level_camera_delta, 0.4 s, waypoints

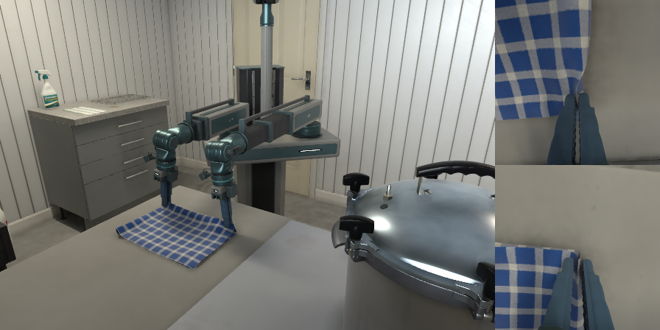R -298 566 1138, -10 99 7, 55 -1 83, 9. L -67 567 983, 9 99 -6, 53 0 85, 3. Camera 597, 0 35 94, 100 1 0

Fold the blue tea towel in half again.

R507501510500500499529 L507501511500500500533
